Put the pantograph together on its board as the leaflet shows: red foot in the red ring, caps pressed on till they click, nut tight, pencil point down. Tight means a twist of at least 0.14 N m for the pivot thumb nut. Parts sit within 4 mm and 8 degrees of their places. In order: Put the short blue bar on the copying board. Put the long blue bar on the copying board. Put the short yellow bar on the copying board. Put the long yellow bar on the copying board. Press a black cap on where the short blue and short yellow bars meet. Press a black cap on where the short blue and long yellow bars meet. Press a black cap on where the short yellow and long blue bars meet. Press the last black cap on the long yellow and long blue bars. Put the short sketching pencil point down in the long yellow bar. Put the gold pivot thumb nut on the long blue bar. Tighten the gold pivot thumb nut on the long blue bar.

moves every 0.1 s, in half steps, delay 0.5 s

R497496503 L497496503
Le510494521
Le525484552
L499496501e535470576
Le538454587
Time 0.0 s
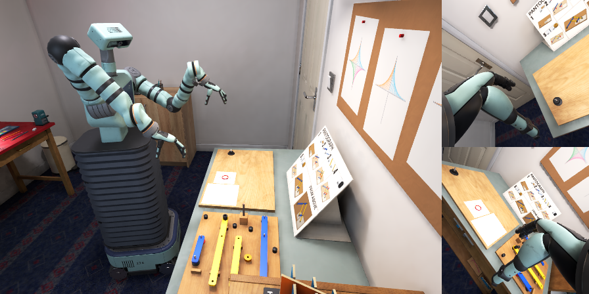C528 R443620462500600500600500508081t513490603i518589604m503589605e371522463 L484606575500600500400500492080t513510603i518411604m503411605e422616606

Le535438590
Le531424586
L494496503e523412576
Le516404566
Le509398554
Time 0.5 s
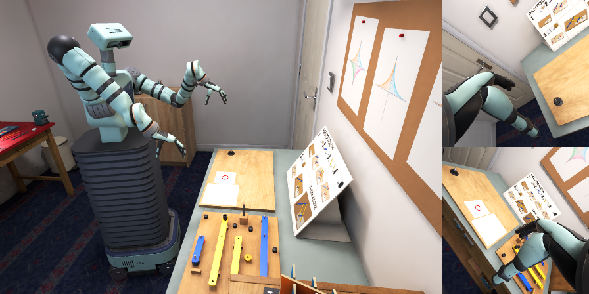C528 R443620462500600500600500508081t513490603i518589604m503589605e371521463 L485606575500600501400500492080t513510603i518411604m503410605e429610620

L493492518497504500500e501416554
L482484553497516500500
L470480579499526501500
L463478589499528501500
R497496503 L461478588499528501500
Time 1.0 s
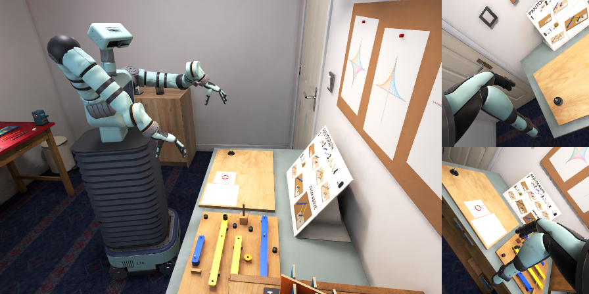C528 R443620462500600500600500508081t513490603i518589604m503589605e371521463 L484606575500600501400500491080t513510603i518411604m503410605e434591637

L464476585500528503500
L464474582501528501500
L464474582500528500500
L464476582501528501500
L465476587501528501500e440508561
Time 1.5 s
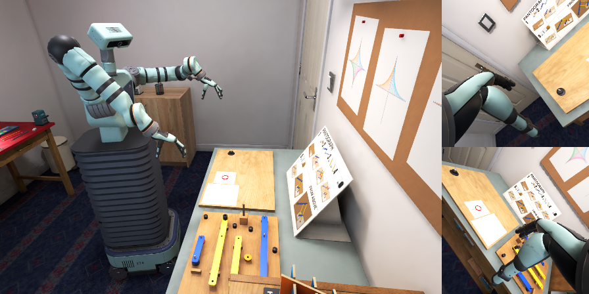C528 R443620462500600500600500508081t513490603i518589604m503589605e371521463 L477602594501600500401501512080t513510603i518411604m503410605e427583663

L465476587500526500500
L463476584499526501500
L463474581501528501500
L465476581501528501500e442502536
L467476582501528501500
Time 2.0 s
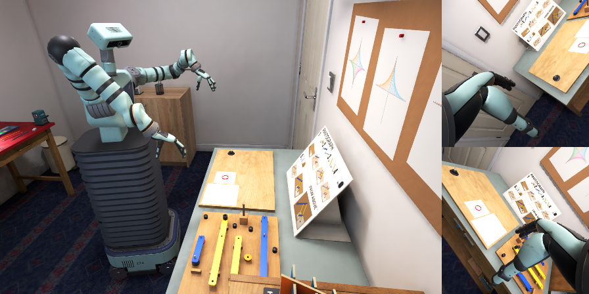C528 R443620462500600500600500508081t513490603i518589604m503589605e371522463 L469597614500600500406500535080t513510603i518411604m503410605e415584680

L468476587501528501500
L468476589501528501500e451496522
L467478588500528500500
L464478585500528500500
L464478582501528501500
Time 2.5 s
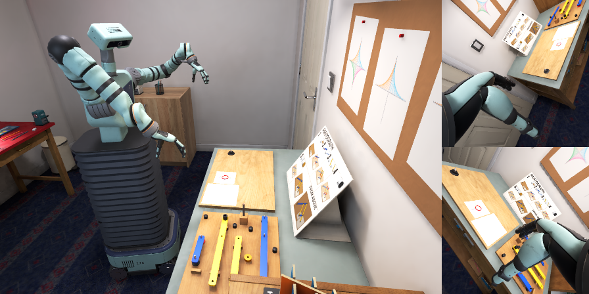C528 R443620462500600500600500508081t513490603i518589604m503589605e371522463 L459591637500600500419500558080t513510603i518411604m503410605e397585694

L471480567503522500500
L485488536503512500500
hold
hold
L497496500
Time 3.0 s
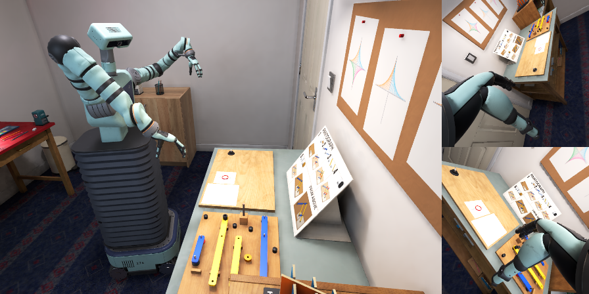C528 R443620462500600500600500508081t513490603i518589604m503589605e371522463 L451585661500600499437501577080t513510603i518411604m503410605e382583700

B501498500
B505492500
B511482500
B518471500
B523461500
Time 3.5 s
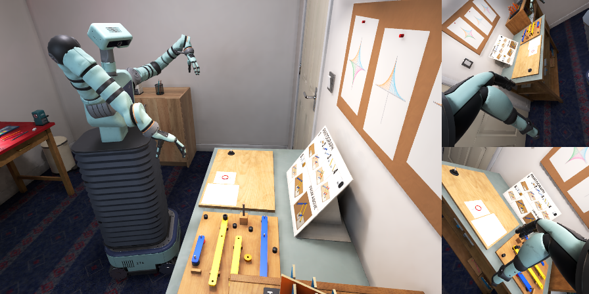C528 R443620462500600500600500508081t513490603i518589604m503589605e371522463 L448584668500600500443500582080t513510603i518411604m503410605e379581701

B527454500
B531449499
B532447499
B532447500
B530450500
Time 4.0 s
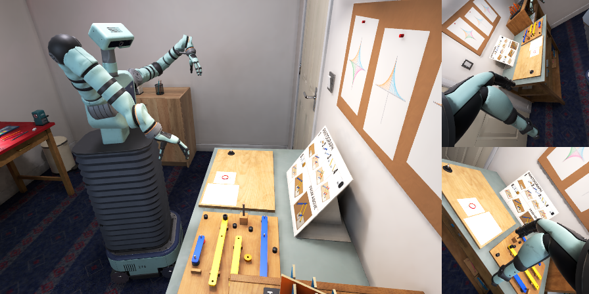C528 R448619454500600500600500508081t513490603i518589604m503589605e377522455 L454584660501600500443500582080t513510603i518411604m503410605e384580694

B527455500
B523462500
B517471500
B511482500
B505492500
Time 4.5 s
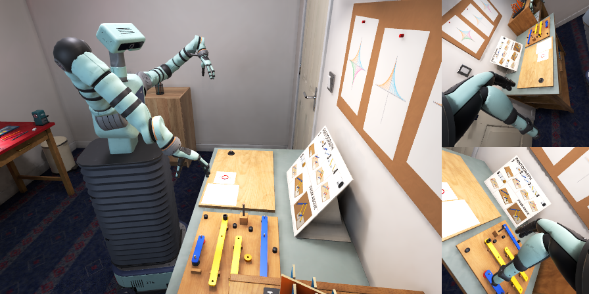C528 R469620426500600500600500508081t513490603i518589604m503589605e395522429 L474584631500600501443500582080t513510603i518411604m503410605e403581667

hold
hold
hold
hold
hold
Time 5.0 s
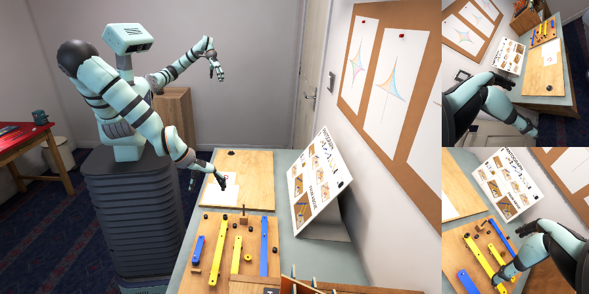C528 R480621409500600501600500508081t513490603i518589604m503589605e408521411 L486583615500600501443499582080t513510603i518411604m503410605e415581649

hold
hold
hold
L496498501
hold
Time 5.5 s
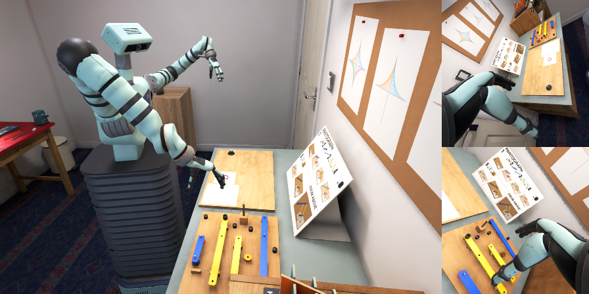C528 R479620411500600500600500508081t513490603i518589604m503589605e408522411 L485584616500600500443500582080t513510603i518411604m503410605e416581649

R499508499e504508501 L500506497e494494503
R500522497e507520501 L501520499e486494506
R500534500e506536500 L500534500e484504504
R500544500e503546494 L500544500e486514506
R499550501501500501500e504550493 L499550501499500501500e487522504
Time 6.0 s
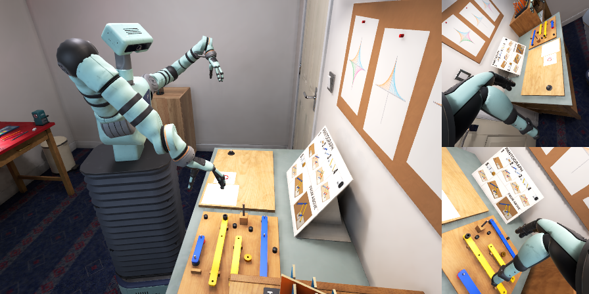C528 R479620411500600500600500508081t513490603i518589604m503589605e408522411 L485584616500600500443500582080t513510603i518411604m503410605e415581649

R499544501e503546497 L497542500e492524503
R499538499e500542503 L497536500e496524501
R499534499e499540504 L497536500e496526501
R497536500e497542503 L497536500e499528501
R497538500e499544501 L497538500e499532501
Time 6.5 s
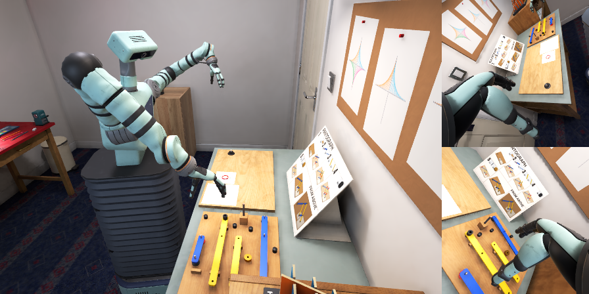C528 R480630411499600500600500508081t513490603i518589604m503589605e409529410 L486593616500600501443499582080t513510603i518411604m503410605e412582651

R499536499e499544504 L497536497e501538501
R500540497500500503500e503546503 L497534497e506544503
R504550499500500506500e511552497 L496534499e509550503
R506556500499500507500e515556493 L494532500e509556503
R506548500e497562489 L494524500e511552503
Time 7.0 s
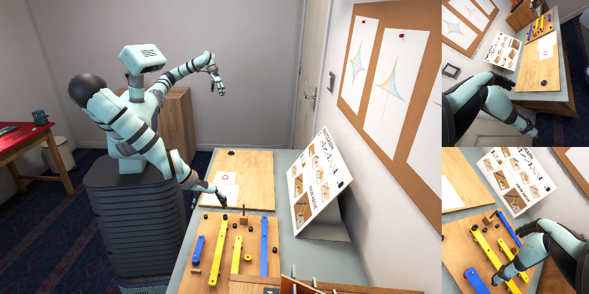C528 R480641411499600501600501508081t513490603i518589604m503589605e409541410 L486605616499600500443499582080t513510603i518411604m503410605e410589651

R501528499500500503500e483554486 L494510500501500499500e508534500
L493498499
hold
hold
R499500499
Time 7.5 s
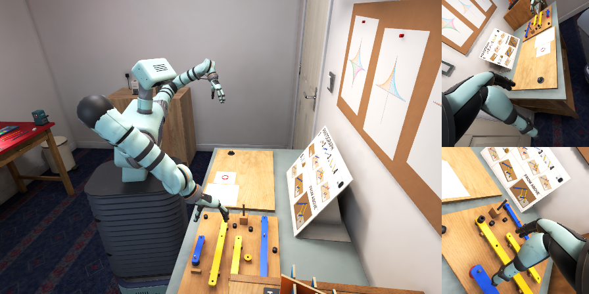C528 R481655411495600500600505508081t513490603i518589604m503589605e410555410 L486615616500600500443500582080t513510603i518411604m503410605e411603652

hold
hold
R499500499e517490500 L497500500e497496500
Re528480500 Le494490500
Re535472498 L497500500e493484501
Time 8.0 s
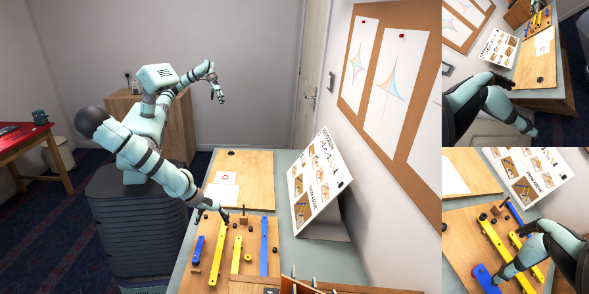C528 R481658411494600500600506508081t513490603i518589604m503589605e407562408 L485616616500600501443500582080t513510603i518411604m503410605e412607652

Re542470497 Le492482500
R499502499e549468495 Le492478500
Re551468494 Le490478502
Re551470494 Le492478500
Re548474494 Le492480500
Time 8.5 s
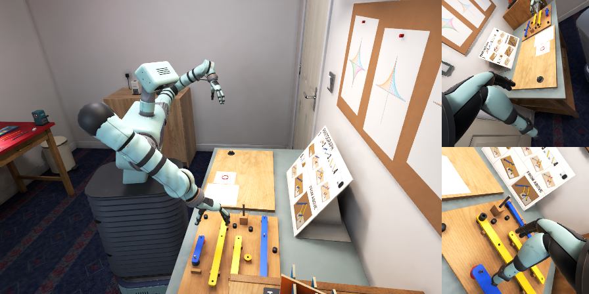C528 R481658411494600500600506508081t513490603i518589604m503589605e410560408 L485616616500600501443500582080t513510603i518411604m503410605e412606652

R496498499e541478493 L497500500e493482499
Re535482490 Le494484500
Re530486490 Le496486499
R497498500e524490490 Le497488497
R499496499e517492491 L497496500e497492497
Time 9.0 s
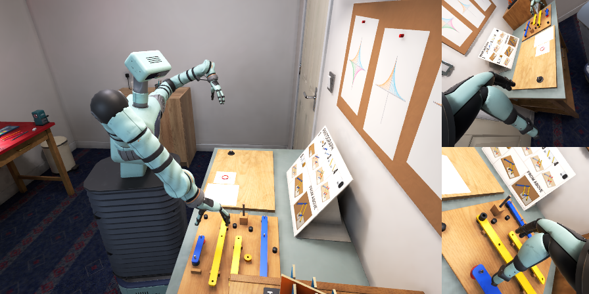C528 R482658411494600500599506508081t513490603i518589604m503589605e424550406 L485616616500600501443500582080t513510603i518411604m503410605e408599652

Re511494491 Le499494499
R497496500e508496494 Le499496499
L499496499
hold
hold
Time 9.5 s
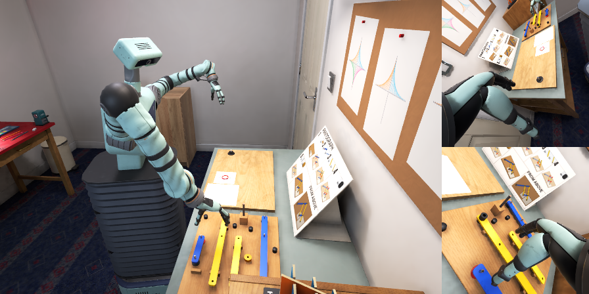C528 R481658411494600500599506508081t513490603i518589604m503589605e430547404 L485616616500600501443500582080t513510603i518411604m503410605e407596652

hold
hold
hold
R483502489500508497500t500505501i500495501m500494500
R470510479499514496500t500511501i500489501m500489500e484510482
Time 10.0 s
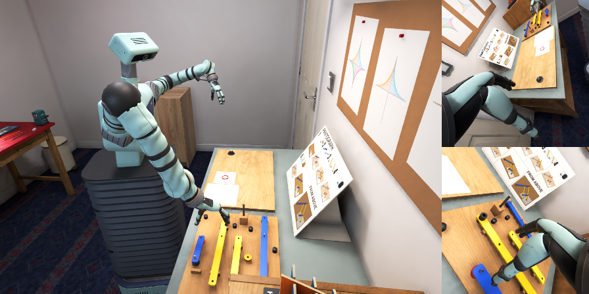C528 R481658411494600500600506508081t513490603i518589604m503589605e432546403 L485616616500600501443499582080t513510603i518411604m503410605e407595652

R466512475500516494500t500511501i500487501m500488500
R466514475500516494500t500512500i500489500m500488500e477516478 L496496499
R469516475499516496500t500511500i500489500m500488500e479518479
R471516478499516496500t500504500i500499500m500499500
R477516483499512496500t501517498i500490499m500494499e481522479
R484518487499508499500t500503500i500497500m500497500
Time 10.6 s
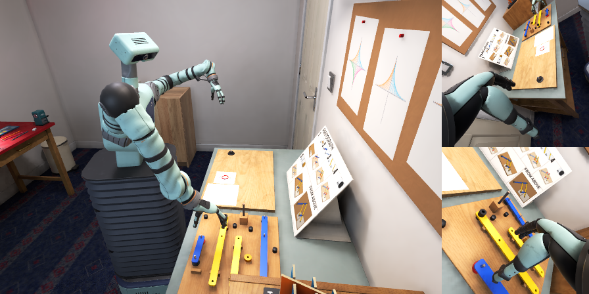C528 R478659408496600500600504503076t513495604i518583606m503584605e430547401 L485616616500600501443500582080t513510603i518411604m503410605e407594652

R486520489500506500500t500511499i500491499m500494499
R487518490500506500500t499496500i500502500m500499500
R493510496t500496500
hold
R497496500
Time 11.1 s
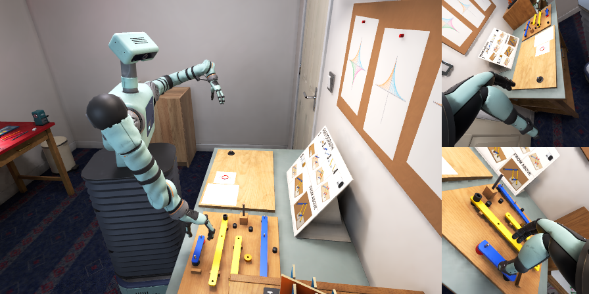C528 R471664402501600500599499489047t513510605i518569606m503571605e424552395 L485616616500600501443500582080t513510603i518411604m503410605e406594652

hold
hold
hold
hold
hold
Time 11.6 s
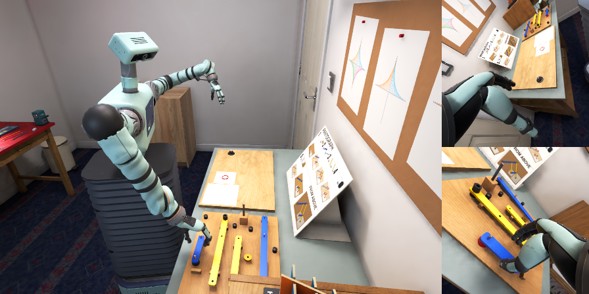C528 R469669401501600500599499485043t513512604i518567605m503567605e422556392 L485616616500600501443499582080t513510603i518411604m503410605e406594652

R497494500
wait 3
R499510499
R499520499
R500524500501500501500
R501522501
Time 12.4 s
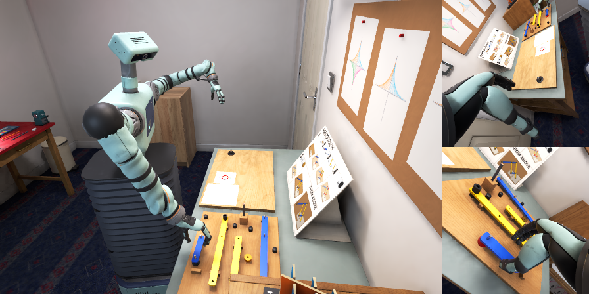C528 R469668401500600500599500484043t513511604i518568605m503567605e422556392 L485616616500600501443500582080t513510603i518411604m503410605e406594652

R499518499
R497514497
R499508499
hold
hold
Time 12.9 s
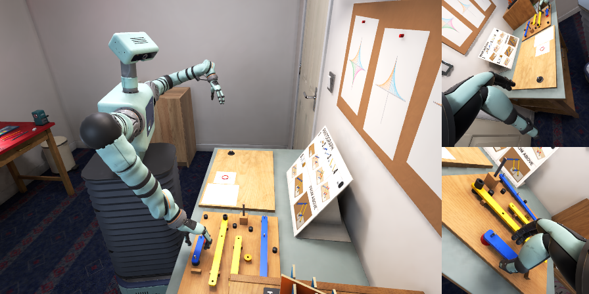C528 R469673401500600500599500485043t513511604i518568605m503567605e420563388 L485616616500600501443500582080t513510603i518411604m503410605e406594652

hold
Rt500505500i500495500m500495500
hold
Rt500505500i500495500
Rt500504500i500495500m500496500
Rt500504500i500495500m500496500
Ri500495500m500496500
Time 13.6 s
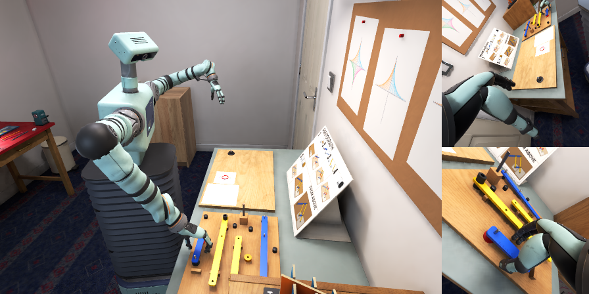C528 R469676400500600500599500485043t513511604i518568605m503567605e418566387 L485616616500600501443499582080t513510603i518411604m503410605e406594652

Rt500504500i500495500m500496500
Rt500504500i500495500m500496500
Rt500504500i500495500m500496500
Rt500504500i500495500m500496500
Rt500499500i500499500m500496500
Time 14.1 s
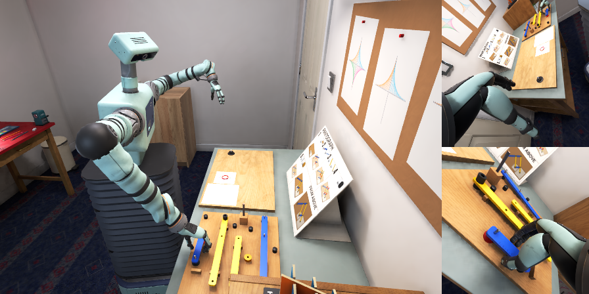C528 R469676400500600500599500485030t513518604i518560605m504560605e418566387 L485616616500600501443499582080t513510603i518411604m503410605e406594652

Rm500498501
Rt500510498i500493498m500499499
Rt501520494i499487496m500497498
Rt502526491i499483494m500494497
Rm500493497
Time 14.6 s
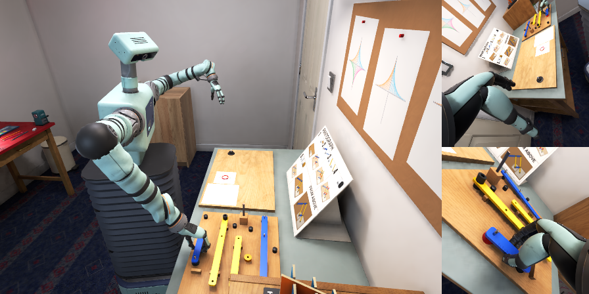C528 R469676400500600500599500485020t513522605i518554606m504555605e418566387 L485616616500600501443499582080t513510603i518411604m503410605e406594652

Ri499483493m500492497
hold
hold
hold
Re493504496
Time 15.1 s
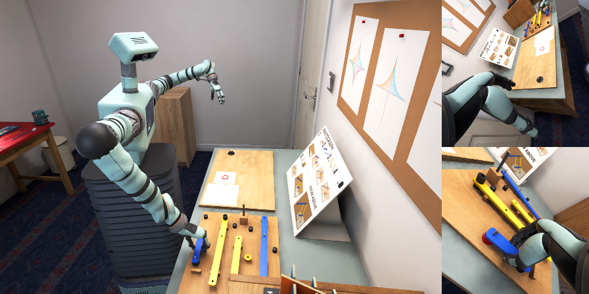C528 R469676400500600500599500485017t512524604i518552606m503554605e418566387 L485616616500600501443500582080t513510603i518411604m503410605e406594652

hold
R497494500
R497486500e506484508
R499476501e499480507
R500468503
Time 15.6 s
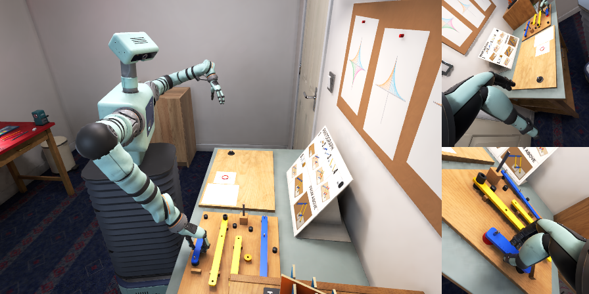C528 R469676400500600500599500485016t512523604i516552605m503553605e418566387 L485616616500600501443500582080t513510603i518411604m503410605e406594652

R499462504
R503454511500498500500
R512448523500496500500e500458523
R516460532500492500500
R520474539500488500500
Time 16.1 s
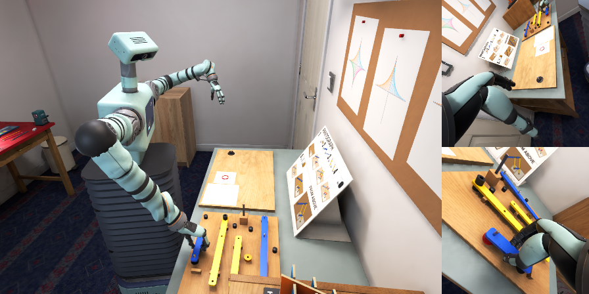C528 R469674400500600500599500485016t512523604i516552605m503553605e417564387 L485616616500600501443499582080t513510603i518411604m503410605e406594652

R525484552500484500500
R530490566501480499500
R536492580501480499500
R539494589501480499500
R536494586500480500500
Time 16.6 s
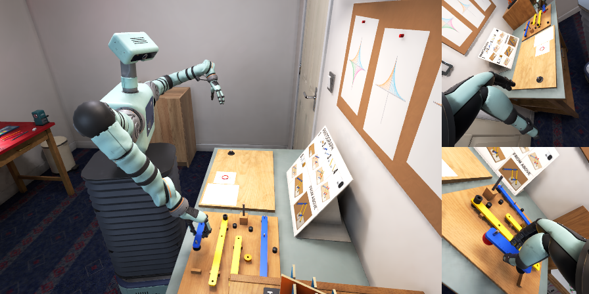C528 R472662406500600500599500489016t512523604i516552605m503553605e418553392 L485616616500600501443500582080t513510603i518411604m503410605e406594652

R533492583500480500500
R528496586503478500500
R526498590503478500500
R524498596500480500500
R522500600500482500500
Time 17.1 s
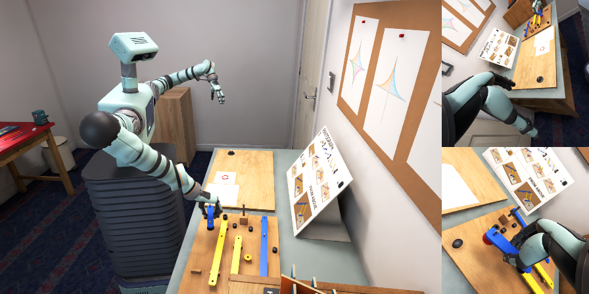C528 R482660427500600500600500507016t512523604i516552605m503553605e417572385 L485616616500600501443500582080t513510603i518411604m503410605e406594652

R522502600501482499500
R524502599501482499500
R522504597501482499500
R521508593501484499500
R519512589501484499500
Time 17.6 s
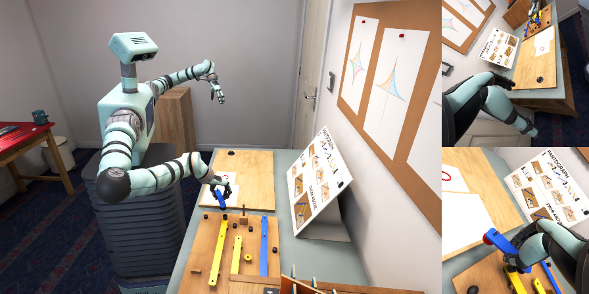C528 R489660449499600500597501524016t512523604i516552605m503553605e423600385 L485616616500600501443499582080t513510603i518411604m503410605e407594652

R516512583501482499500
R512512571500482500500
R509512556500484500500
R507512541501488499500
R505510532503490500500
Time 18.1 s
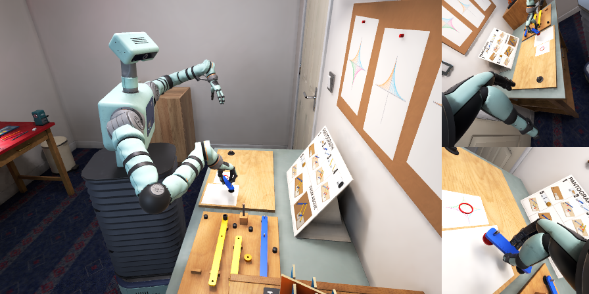C528 R496662477499600500592501540016t512523604i516552605m503553605e443621400 L485616616500600501443499582080t513510603i518411604m503410605e406594652

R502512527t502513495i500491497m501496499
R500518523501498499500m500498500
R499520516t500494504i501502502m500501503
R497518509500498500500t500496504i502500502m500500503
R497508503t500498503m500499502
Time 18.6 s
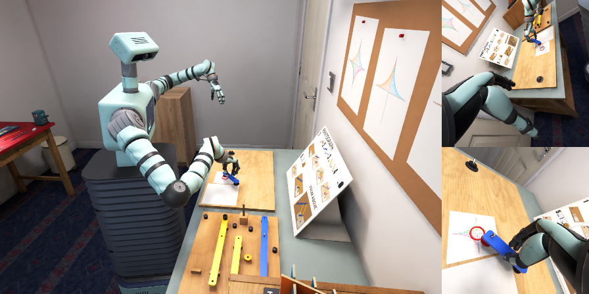C528 R500667496499600499584501555000t513536601i516543602m503547603e454630415 L485616617500600501443500582080t513510603i518411604m503410605e406594652

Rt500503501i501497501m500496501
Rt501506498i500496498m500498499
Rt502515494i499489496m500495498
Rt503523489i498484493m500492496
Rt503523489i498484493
